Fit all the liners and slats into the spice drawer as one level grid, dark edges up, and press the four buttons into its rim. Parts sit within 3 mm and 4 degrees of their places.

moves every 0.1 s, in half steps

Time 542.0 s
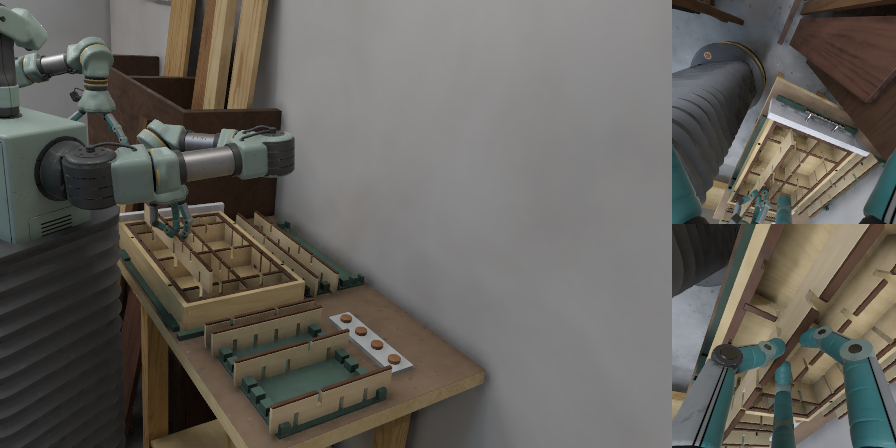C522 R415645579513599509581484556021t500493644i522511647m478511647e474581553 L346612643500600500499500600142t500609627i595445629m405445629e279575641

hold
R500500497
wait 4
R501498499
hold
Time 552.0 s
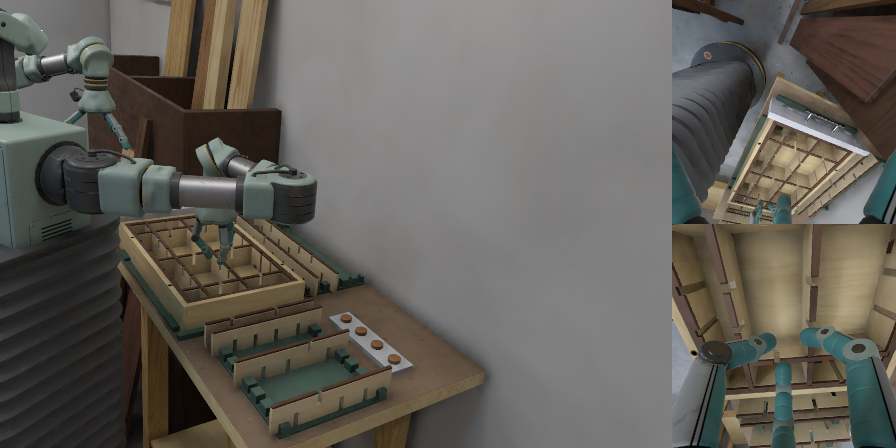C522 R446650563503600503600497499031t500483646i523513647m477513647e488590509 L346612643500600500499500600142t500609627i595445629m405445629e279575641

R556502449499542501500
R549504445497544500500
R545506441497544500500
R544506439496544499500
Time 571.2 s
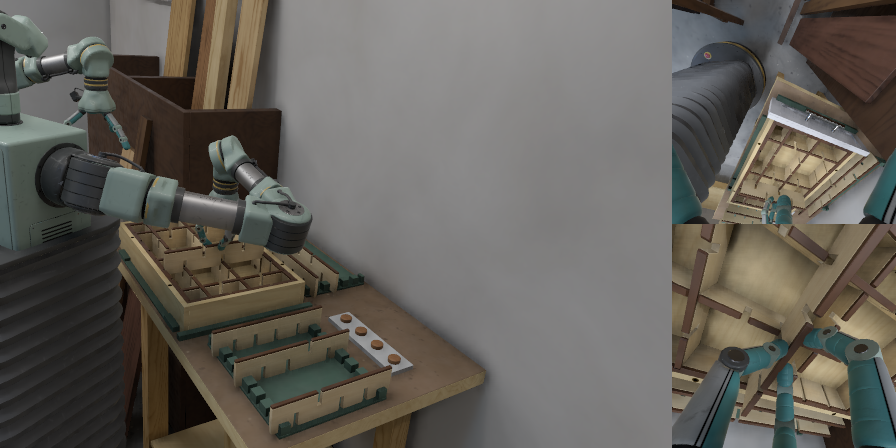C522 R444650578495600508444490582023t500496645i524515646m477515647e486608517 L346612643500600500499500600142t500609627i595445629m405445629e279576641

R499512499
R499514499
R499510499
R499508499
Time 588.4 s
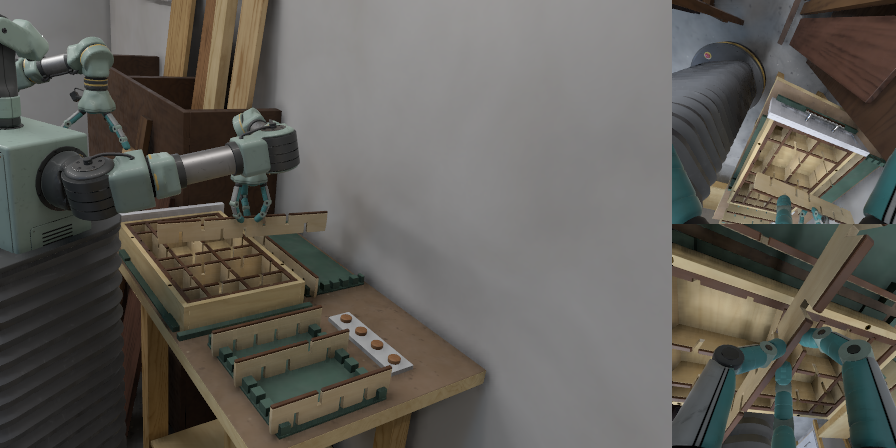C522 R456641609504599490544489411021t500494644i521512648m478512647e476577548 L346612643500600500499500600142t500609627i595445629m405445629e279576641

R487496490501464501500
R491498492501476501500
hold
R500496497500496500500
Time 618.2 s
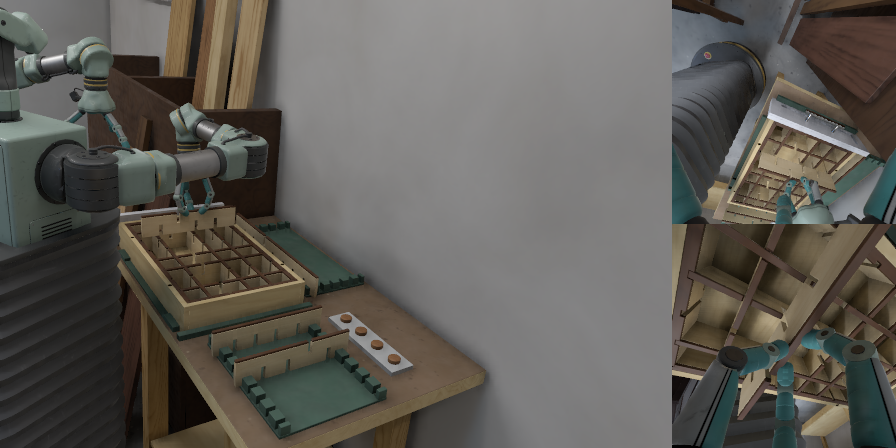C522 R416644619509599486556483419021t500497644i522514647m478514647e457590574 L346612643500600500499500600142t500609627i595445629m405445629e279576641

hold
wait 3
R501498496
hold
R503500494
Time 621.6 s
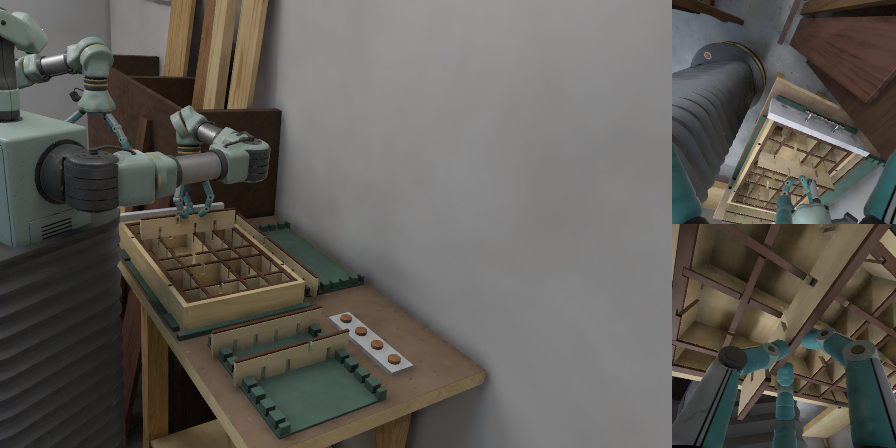C522 R416646618508599487555485418021t500497644i522514647m478514647e458592573 L346612643500600500499500600142t500609627i595445629m405445629e279576641

R500498497
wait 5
R500498497499498499500
hold
R500500497
hold
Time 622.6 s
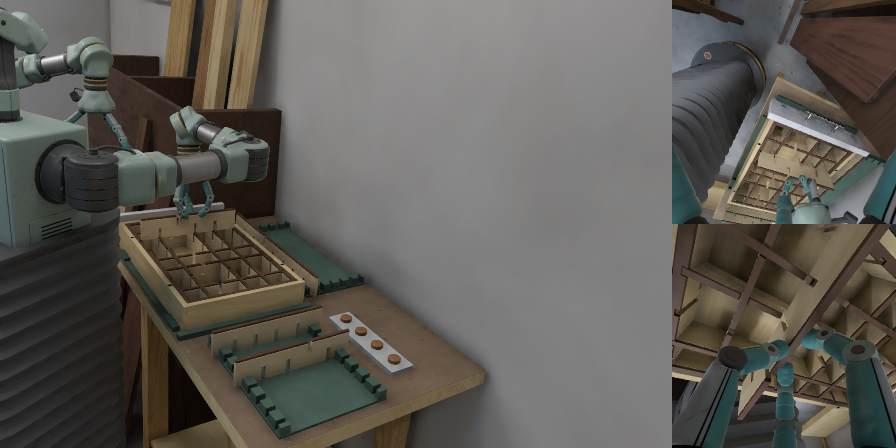C522 R416646618509599487556484418021t500497644i522514647m478514647e458592573 L346612643500600500499500600142t500609627i595445629m405445629e279576641

R499500499
R499500499
R499500499
R500500497
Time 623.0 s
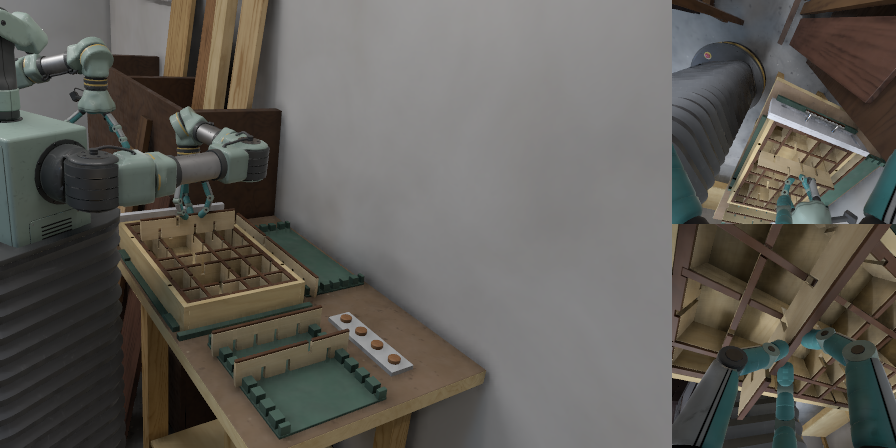C522 R416646618509599486556484418021t500497644i522514647m478514647e458592573 L346612643500600500499500600142t500609627i595445629m405445629e279576641

R500500497
hold
hold
R500498497
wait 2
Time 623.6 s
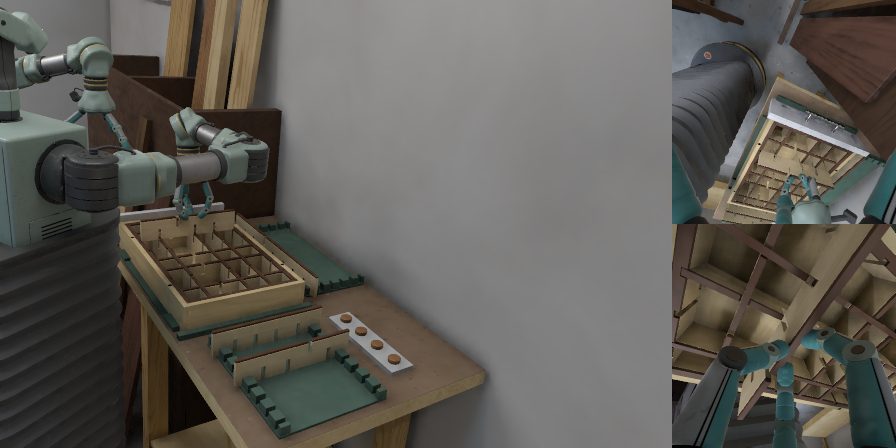C522 R416647618509599487556484418021t500497644i522514647m478514647e458592573 L346612643500600500499500600142t500609627i595445629m405445629e279576641

hold
R500500497
R500502497
R500504497
R501508496
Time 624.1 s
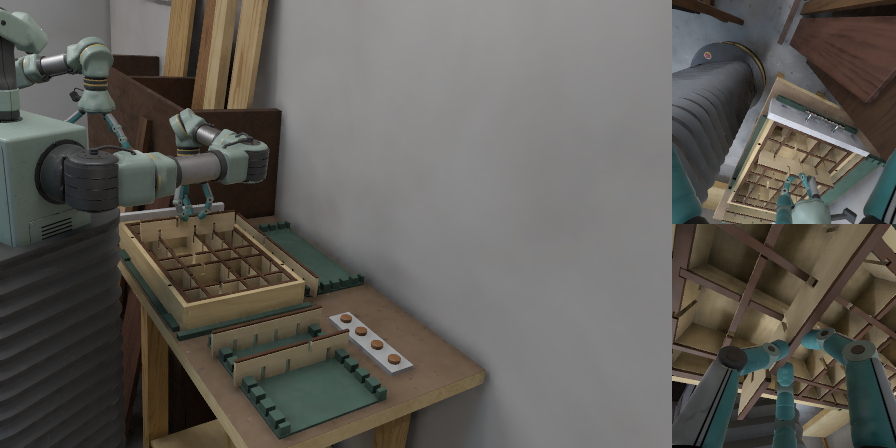C522 R416647618509599486556484418021t500497644i522514647m478514647e458593573 L346612643500600500499500600142t500609627i595445629m405445629e279576641

R501510496
R500512494
R500512494503500500500
R500512494
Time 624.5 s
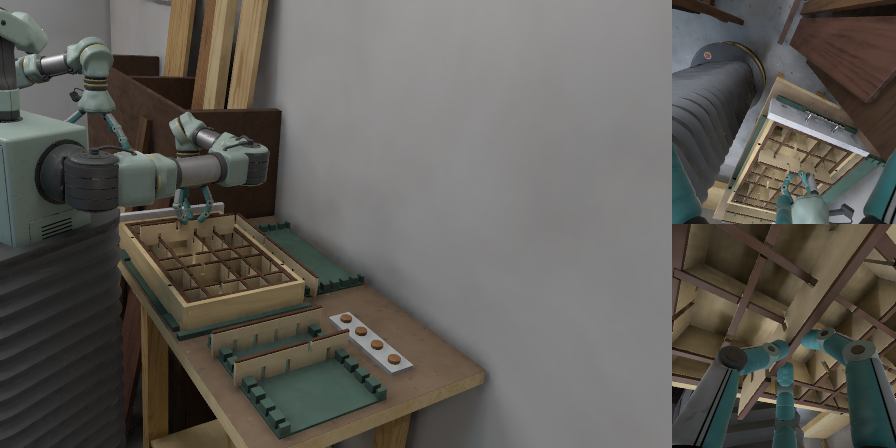C522 R416650618509599487556484418021t500497644i522514647m478514647e458594573 L346612643500600500499500600142t500609627i595445629m405445629e279576641

R501510496
R501510496
R501510496
R501508496
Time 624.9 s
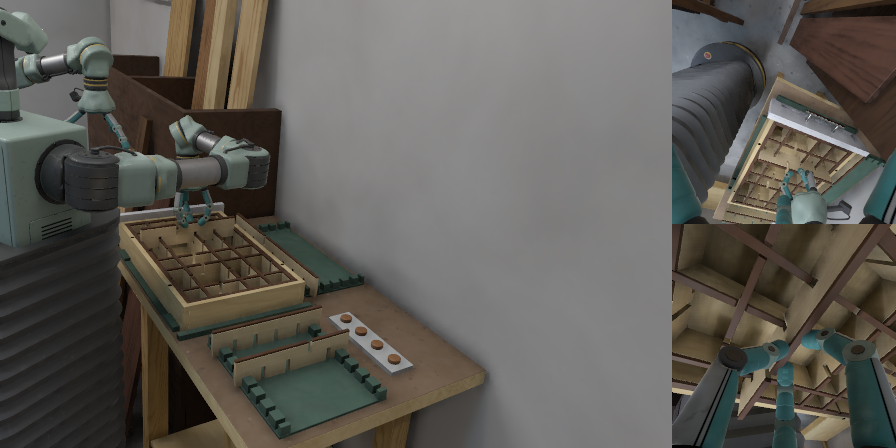C522 R416652618509599488556485418021t500497644i522514647m478514647e458596572 L346612643500600500499500600142t500609627i595445629m405445629e279576641

R500506497
hold
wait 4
R500498497
R500500497
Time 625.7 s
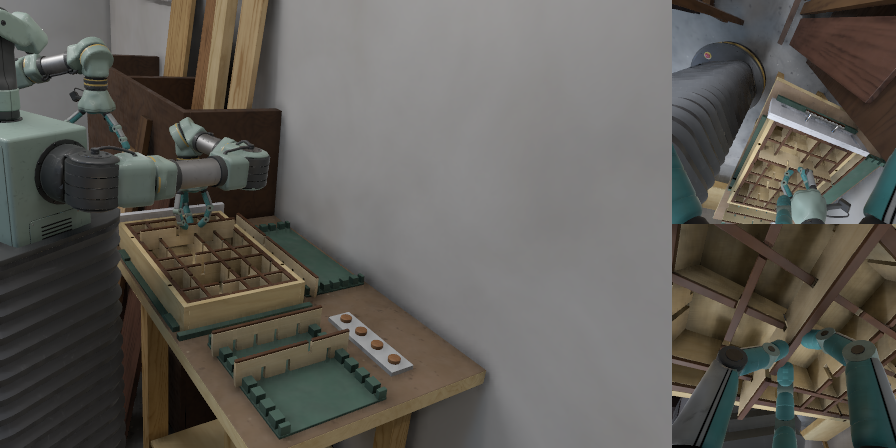C522 R416653618509599488556485418021t500497644i522514647m478514647e458597572 L346612643500600500499500600142t500609627i595445629m405445629e279576641

R500502497
R501504499
R501504499499500501500
R501506499
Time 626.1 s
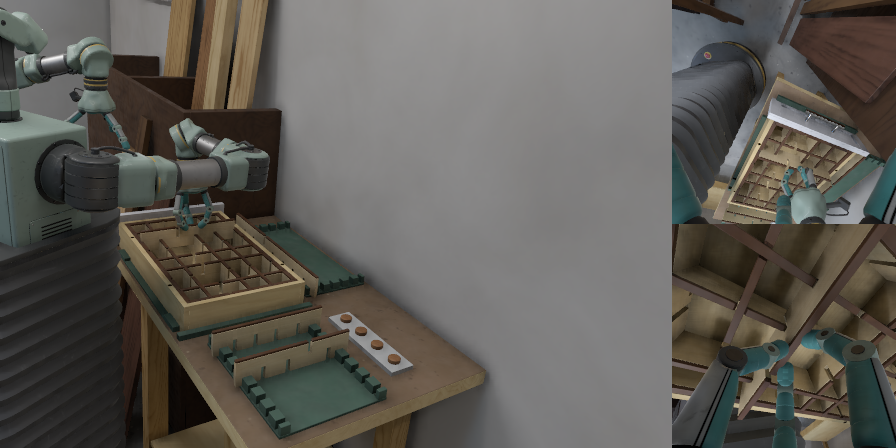C522 R416654618509599487556485418021t500497644i522514647m478514647e458597572 L346612643500600500499500600142t500609627i595445629m405445629e279576641

R501506499
R500506497
R500504497
R499504499
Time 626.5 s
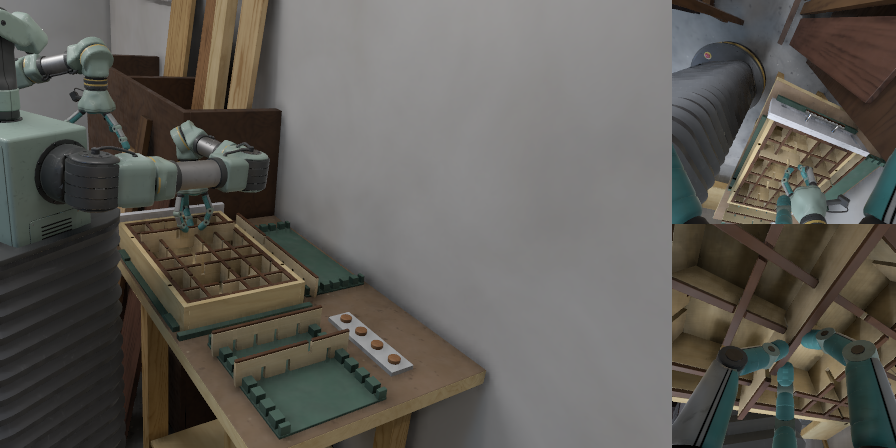C522 R417655618508599487556484418021t500497644i522514647m478514647e458598572 L346612643500600500499500600142t500609627i595445629m405445629e279576641

hold
R499502499
R499502499
hold
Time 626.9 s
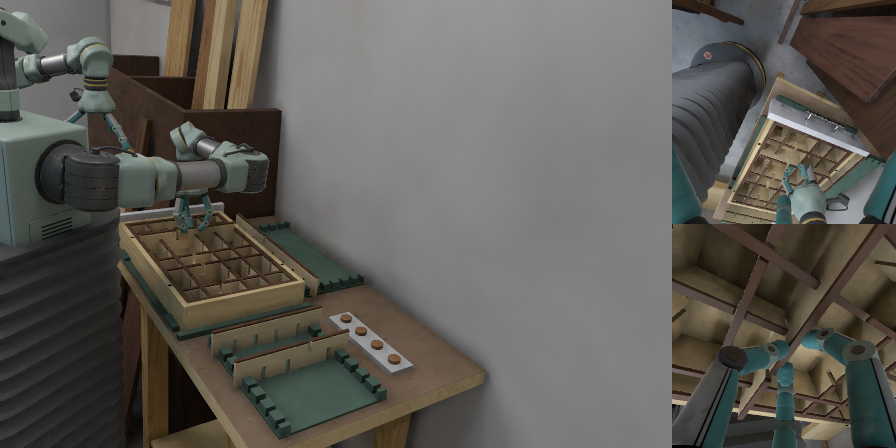C522 R416656618508599487556484418021t500497644i522514647m478515647e458599573 L346612643500600500499500600142t500609627i595445629m405445629e279576641

hold
hold
Rt500492502i506503500m494503500
Rt500489501i510506500m490506500
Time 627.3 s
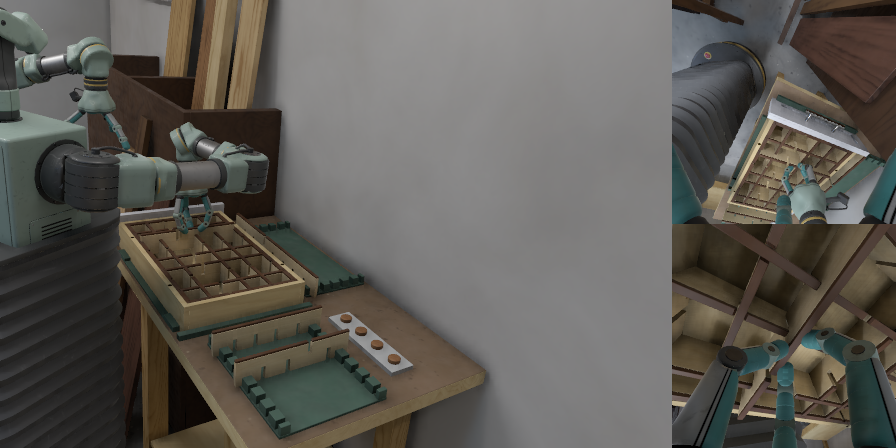C522 R416657618508599487556484418022t500496644i522515647m478515647e458599573 L346612643500600500499500600142t500609627i595445629m405445629e279576641

Rt500491498i509505499m491505499
Rt500488500i508505499m492505499
Rt500493502i501499500m499499500
Rt500496503i498497501m502497501
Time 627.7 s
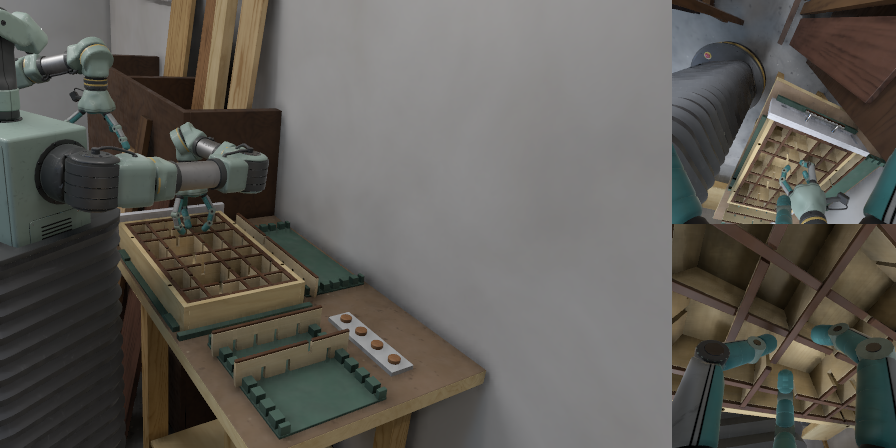C522 R416657618508599487556484418046t500482645i532520646m468520646e458599573 L346612643500600500499500600142t500609627i595445629m405445629e279576641

Rt500500502i496496501m504496501
Rt500502501
hold
hold
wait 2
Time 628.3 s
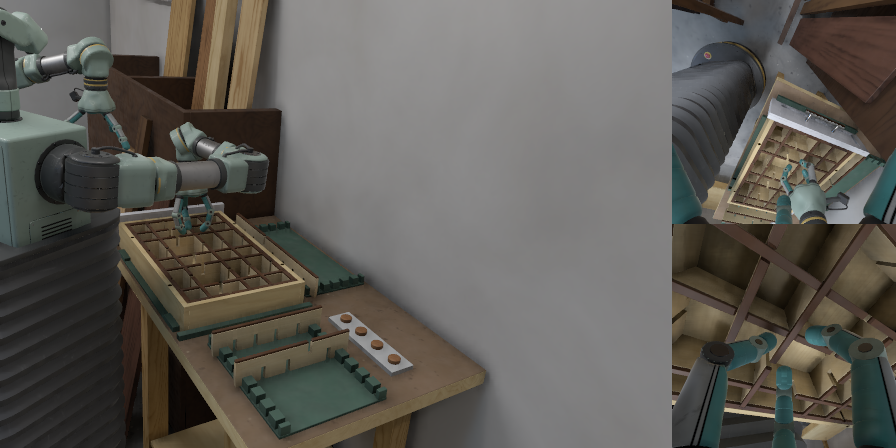C522 R416657618508599487556484418038t500483647i528516647m472516647e458599573 L346612643500600500499500600142t500609627i595445629m405445629e279576641

R501484496
R504468493
R514456477
R528458455
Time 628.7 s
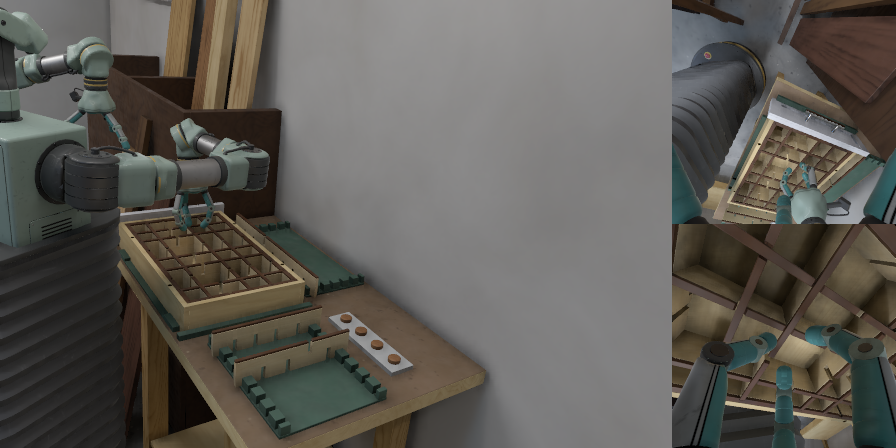C522 R417653617508599487556485418038t500483647i528516647m472516647e459596572 L346612643500600500499500600142t500609627i595445629m405445629e279576641

R545472426e556494443
R559488407501502501500
R569500394
R572502388
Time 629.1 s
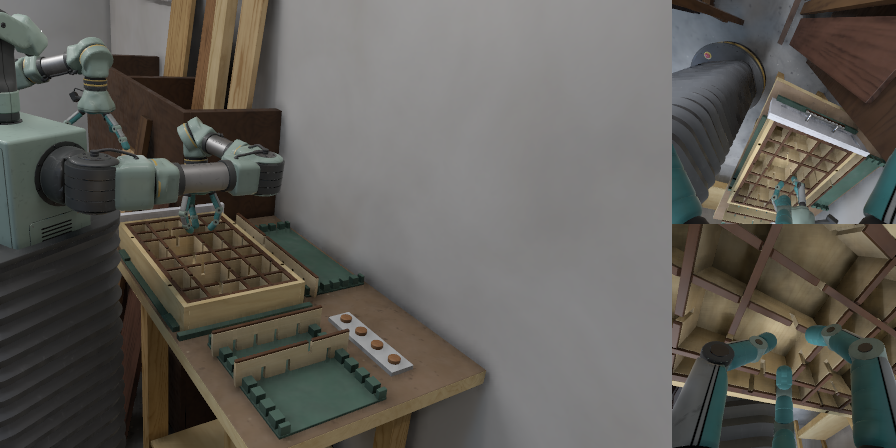C522 R424650606508599488555485418038t500483647i528516647m472516647e470596560 L345612643501600500499500600142t500609627i595445629m405445629e279576641

R570502390501500501500
R568500392
R568496392
R568496390501500501500
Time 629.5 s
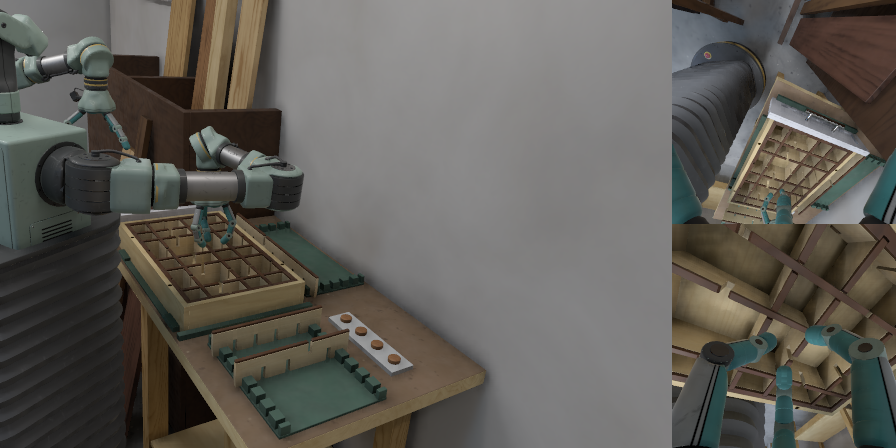C522 R437650585507599489555487418038t500483647i528516647m472516647e481596540 L346612643500600500499500600142t500609627i595445629m405445629e279576641

R569496388e544500366
R570498390
R573498392
R572494394501500501500
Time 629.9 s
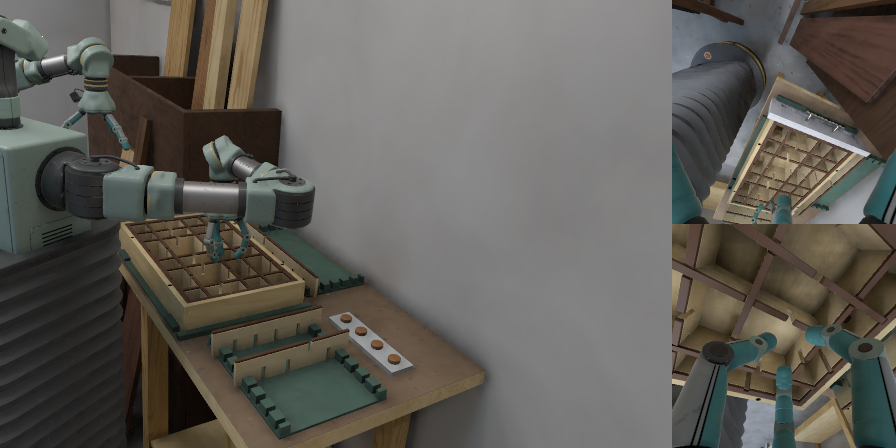C522 R449650567507599490555488418038t500483647i528516647m472516647e487596516 L346612643500600500500500600142t500609627i595445629m405445629e279577641

R570496392
R568500390
R566504388500500500500
R565504390501500501500
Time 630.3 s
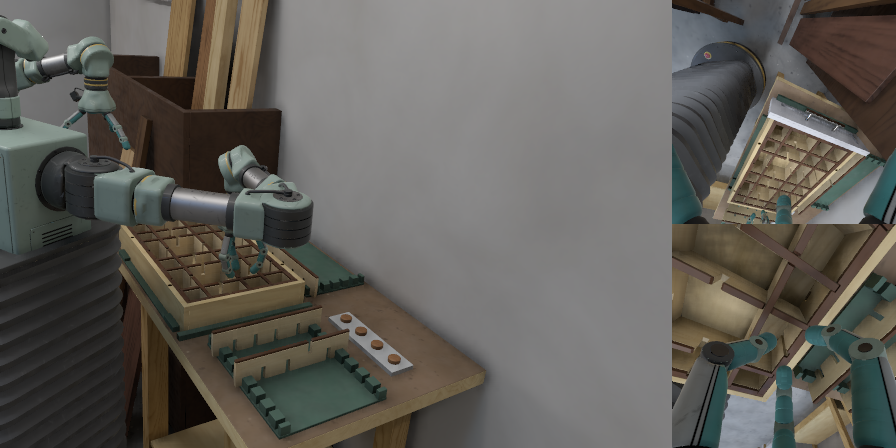C522 R461650548506599491556489418038t500483647i528516647m472516647e487595489 L346612643500600500499500600142t500609627i595445629m405445629e279576641

R565504390e459488354
R568504390
R569500391
R568500392501500499500
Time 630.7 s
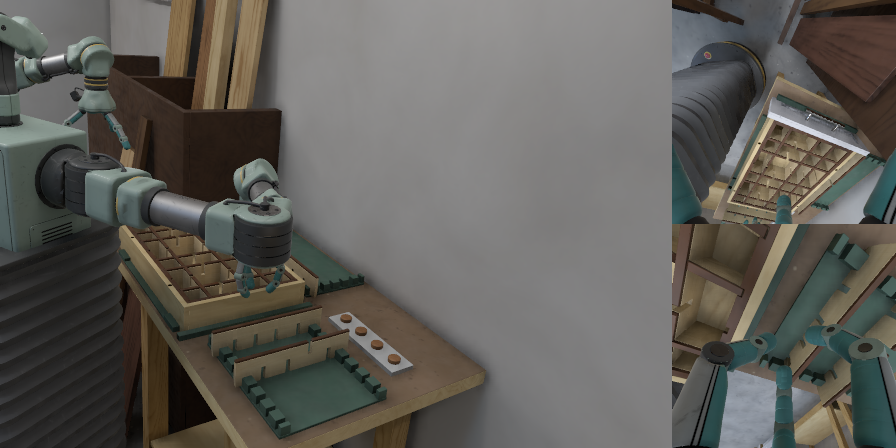C522 R473652530505600492556491417038t500483647i528516647m472516647e478593464 L346612643500600500499500600142t500609627i595445629m405445629e279576641

R569498394503500500500
R572500394
R570498392
R568498392500500500500
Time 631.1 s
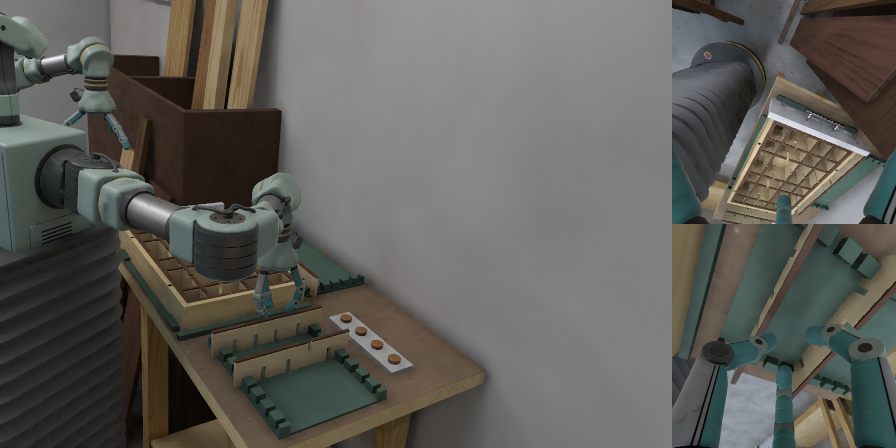C522 R485652512504600493556492417038t500483647i528516647m472516647e467590447 L346612643500600500499500600142t500609627i595445629m405445629e279576641

R561498399e448490442
R551504412501500501500
R532516439
R515524467
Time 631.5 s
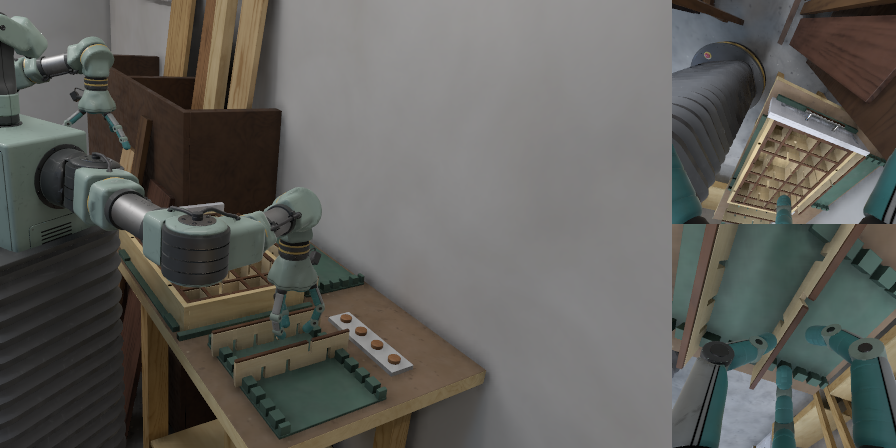C522 R494653496503600494556493417038t500483647i528516647m472516647e458589438 L346612643500600500499500600142t500609627i595445629m405445629e279576641

R503522489
hold
hold
hold
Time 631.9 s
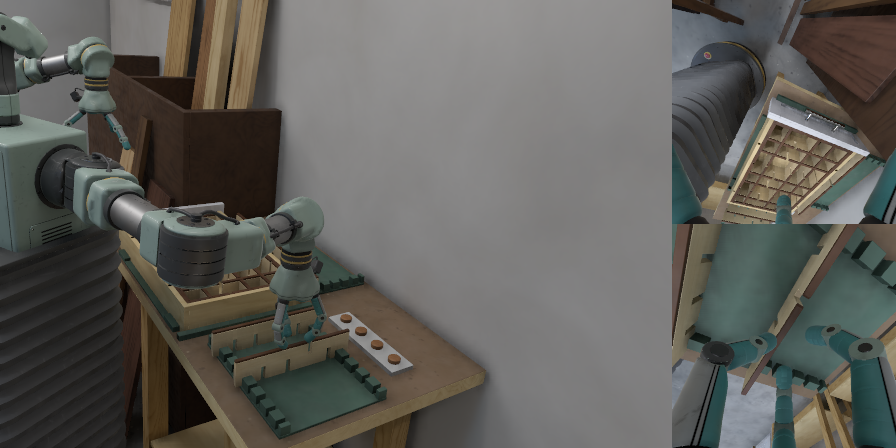C522 R495656495503600494556493417038t500483647i528516647m472516647e458589437 L346612643500600500499500600142t500609627i595445629m405445629e279576641

hold
hold
R497496500
R496496501
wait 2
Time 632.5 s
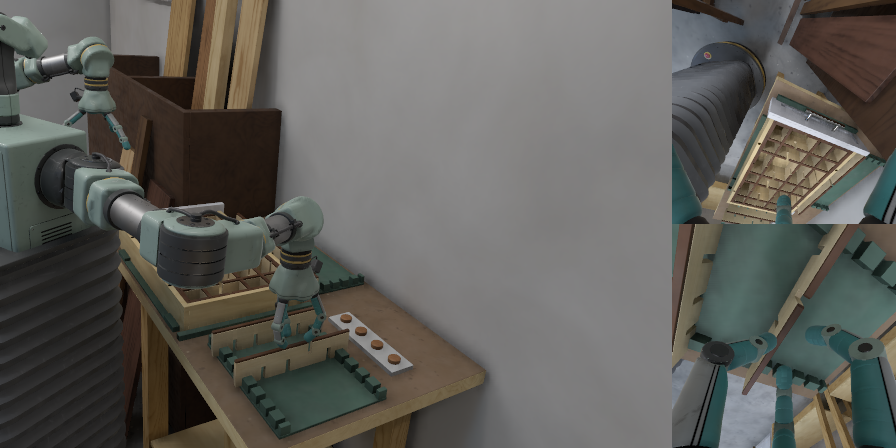C522 R495656495503600494556493417038t500483647i528516647m472516647e458589437 L346612643500600500499500600142t500609627i595445629m405445629e279576641

hold
Ri494496500m506496500
hold
hold
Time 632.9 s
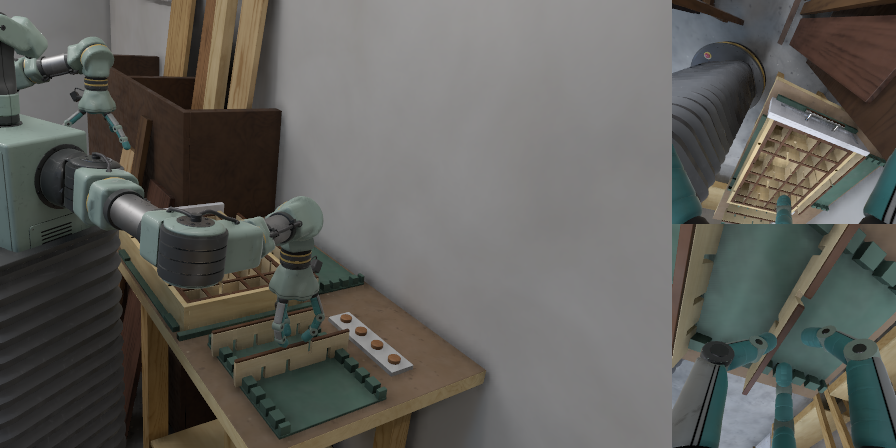C522 R495656495503600494556493417031t500483647i523513647m477513647e458589437 L346612643500600500499500600142t500609627i595445629m405445629e279576641

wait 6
R499498499
R499500499
R500504500
R501506501
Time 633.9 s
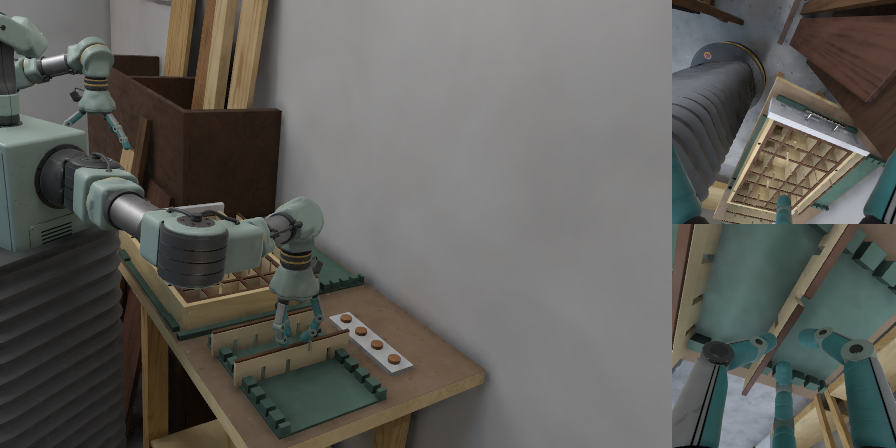C522 R495656495503600494556493417029t500483647i522512647m478512647e458589438 L346612643500600500499500600142t500609627i595445629m405445629e279576641

R503508503
R504510501500500497500
R503510500
R503510500
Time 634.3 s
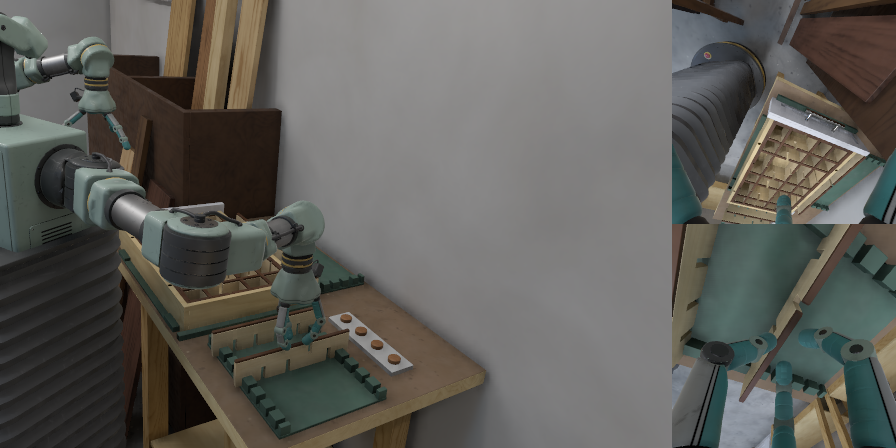C522 R496659495504600494556493417029t500483647i522512647m478512647e459590438 L346612643500600500499500600142t500609627i595445629m405445629e279576641

R500510500
R497512500
R497512500
R497510500
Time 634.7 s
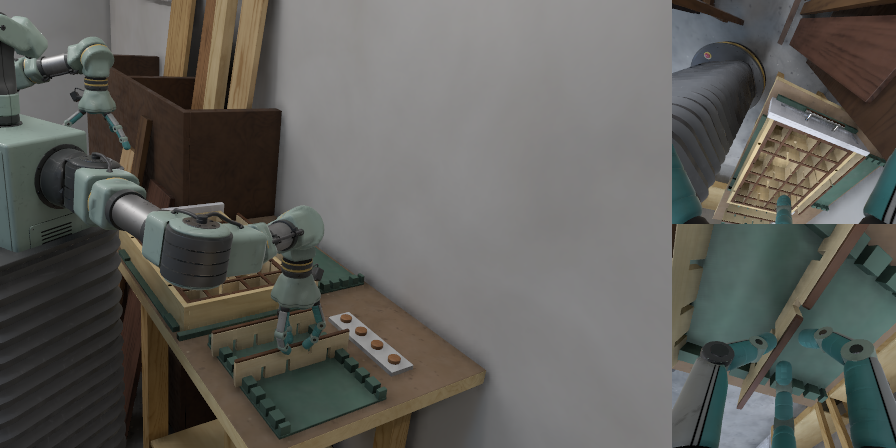C522 R496661496504600494556493417029t500483647i522512647m478512647e459590439 L346612643500600500499500600142t500609627i595445629m405445629e279576641

R497508500e504510504
R494506500
R494504503
hold
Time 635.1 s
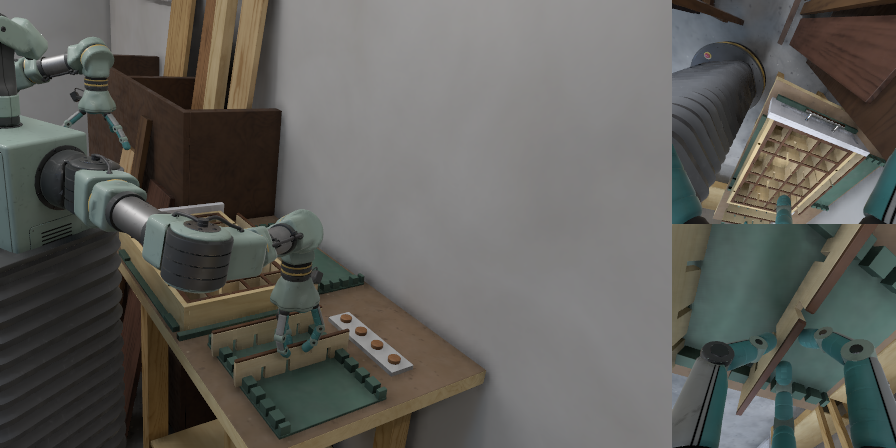C522 R496663496505600494556493417029t500483647i522512647m478512647e459591439 L346612643500600500499500600142t500609627i595445629m405445629e279576641

hold
hold
Rt500505500
Rt500516496
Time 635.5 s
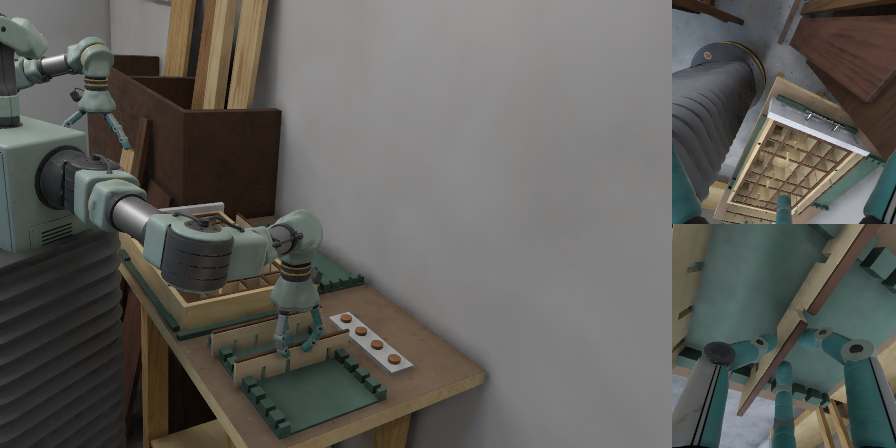C522 R496663496505600494556493417027t500485647i522512647m478512647e459591439 L346612643500600500499500600142t500609627i595445629m405445629e279576641

hold
hold
Rt500513493m501498499
Rt500515492i499496499m501496498
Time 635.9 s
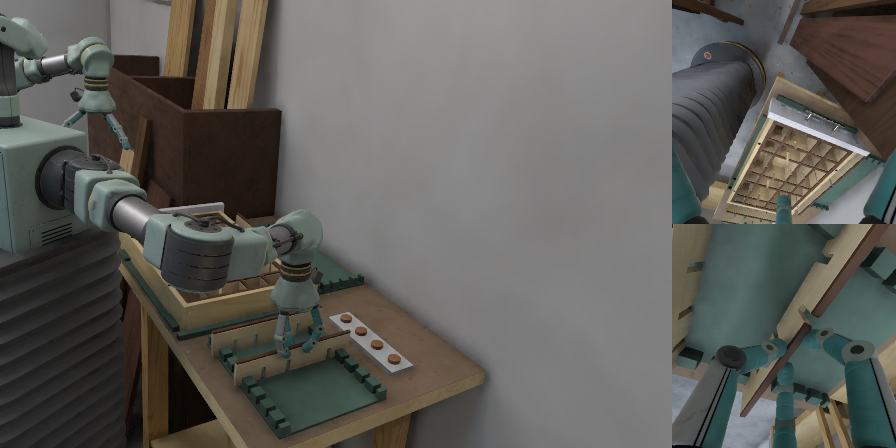C522 R496663496505600494556493417023t500494645i522514647m478515647e459591439 L346612643500600500499500600142t500609627i595445629m405445629e279576641

Ri499494498m501494498
Ri499492497m501491497
R500496497500500500500i498489497m502488497
Ri498487497m502486497
hold
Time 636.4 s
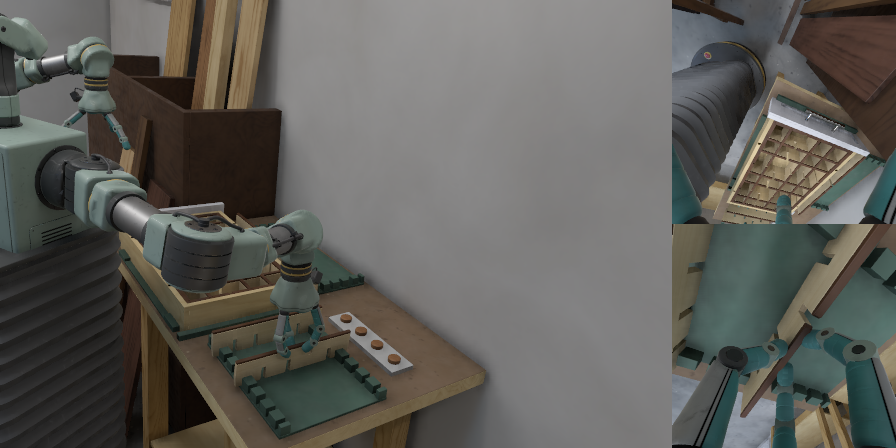C522 R496663496504600494556493417022t500496645i522514646m478514646e459591439 L346612643500600500499500600142t500609627i595445629m405445629e279576641

hold
hold
R497496500
R497496500499500499500
R496496501496500496500
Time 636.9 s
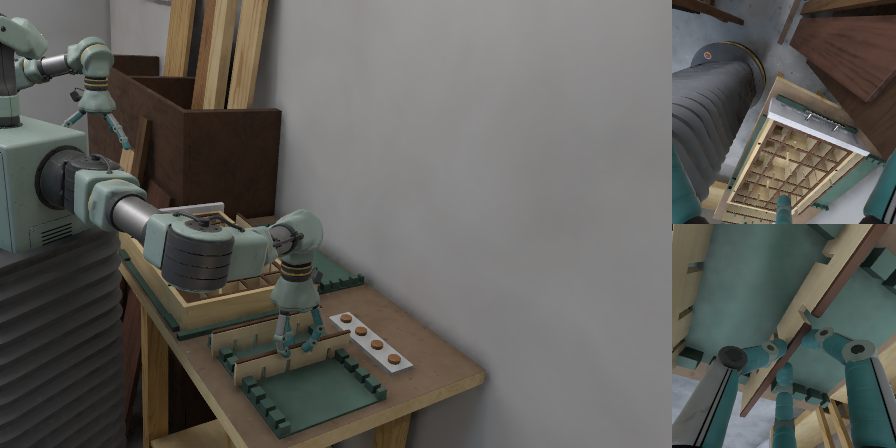C522 R496663496504600494556492417021t500495645i522513646m478514647e459591439 L346612643500600500499500600142t500609627i595445629m405445629e279576641

R494496503493500496500i500499500m501498500
R493496504492500494500i499498500m501497500
R490494507490500493500i499496500m502496500
R492490506i499491500m502491499
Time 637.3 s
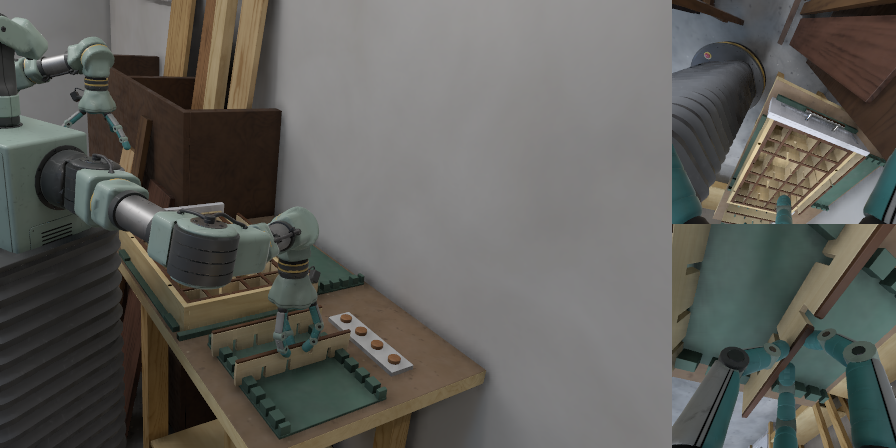C522 R496663497507599490556487418022t500497644i522517647m478517647e461591440 L346612643500600500499500600142t500609627i595445629m405445629e279576641

R493486504496500496500i498487498m502487497
R496484501i498484497m502484496
R497482500499500499500
R499480499
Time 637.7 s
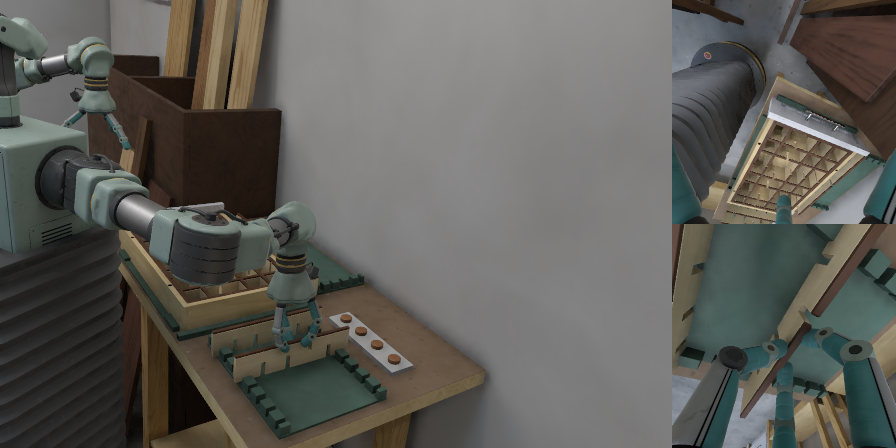C522 R495661497509599487555484418021t500495645i522513648m478514647e462590441 L346612643500600500499500600142t500609627i595445629m405445629e279576641

R499480499i499498498m500498499
R497480500i499498497m501497499
R497482500i499496497m501495498
R496482499i499491496m502490497
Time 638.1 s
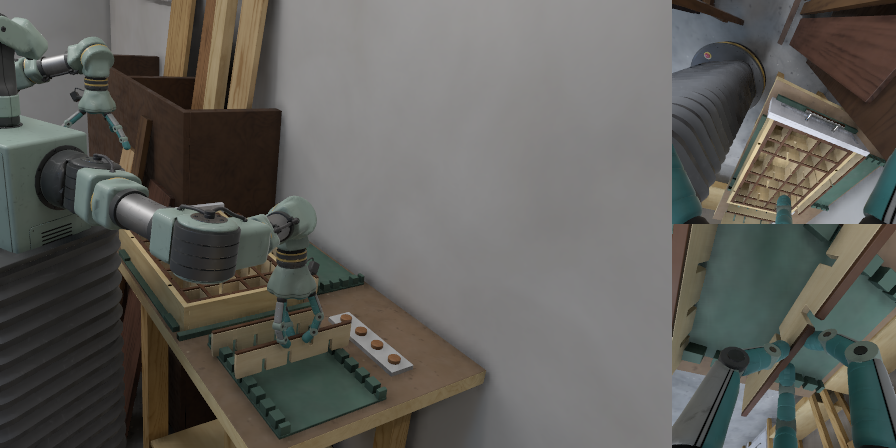C522 R495658497509599487555484418022t500498644i522517646m478517647e462589441 L346612643500600500499500600142t500609627i595445629m405445629e279576641

R499484499i498487497m502486497
R497484497i498484497m502484496
R499486499
hold
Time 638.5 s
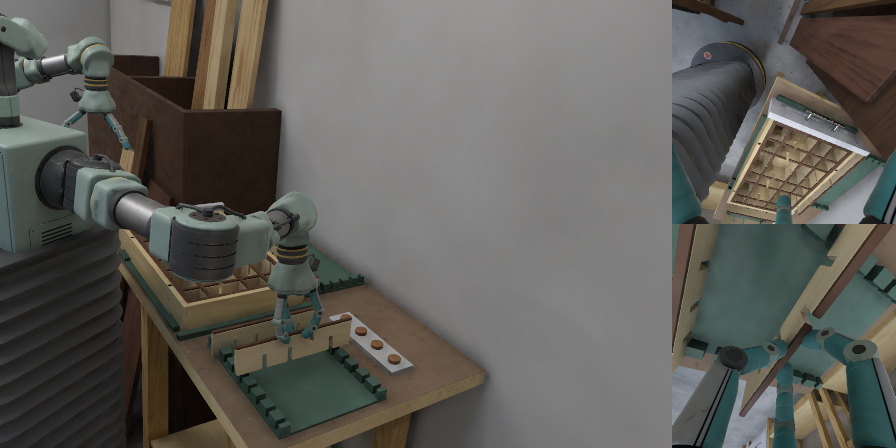C522 R495656497509599487555484418021t500496645i522514646m478514646e461588441 L346612643500600500499500600142t500609627i595445629m405445629e279576641

hold
hold
R494486500
R492472503
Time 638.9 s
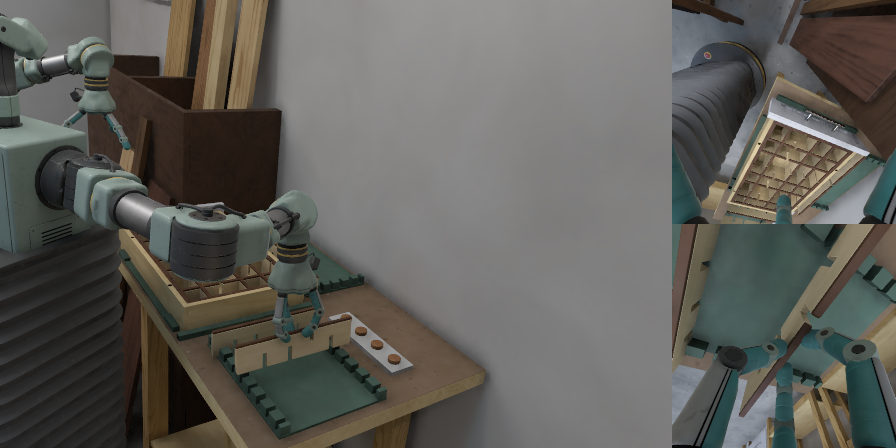C522 R495655497509599487555484418021t500495645i522514646m478513646e461588441 L346612643500600500499500600142t500609627i595445629m405445629e279576641

R489454509e506498506
R487440513500502500500
R484434521500508500500
R483436525503516500500
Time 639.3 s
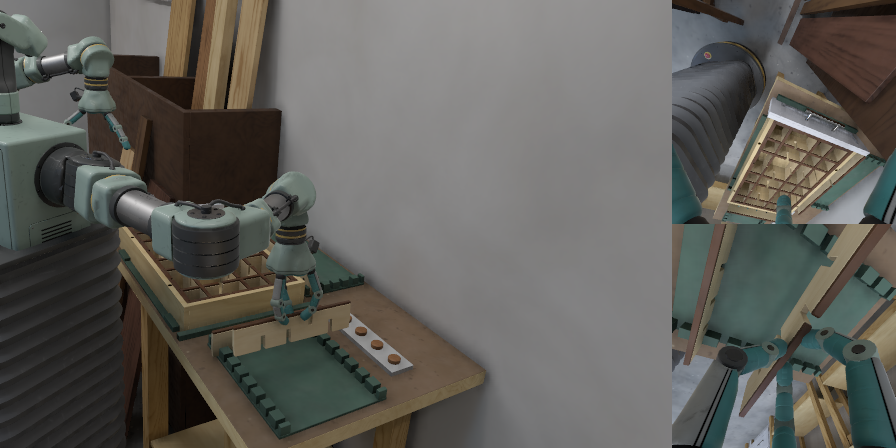C522 R493646500509599487553484417021t500495645i522514646m478513646e462587441 L346612643500600500499500600142t500609627i595445629m405445629e279576641

R479454530504528499500
R479470530504536499500
R476486533504540499500
R476492533506542500500e521518524
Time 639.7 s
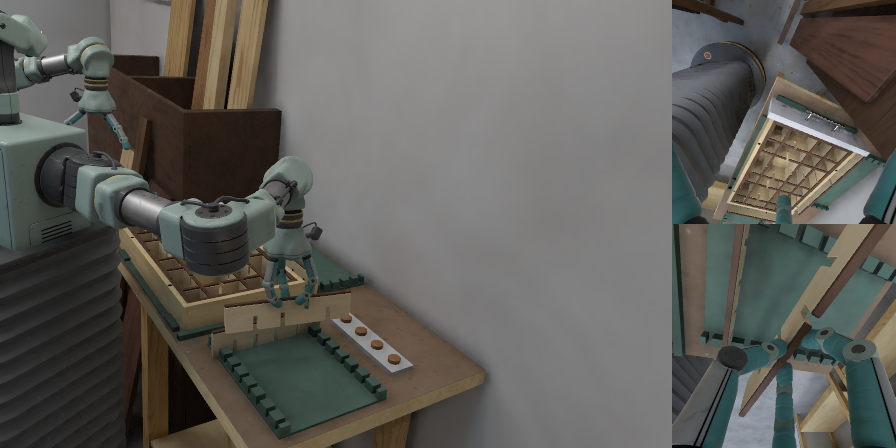C522 R490641505507599488535486407021t500495645i522514646m478513646e465587445 L346612643500600500499500600142t500609627i595445629m405445629e279576641

R476494533507542499500
R479496533507544499500
R477494534504542499500
R477496534504542499500
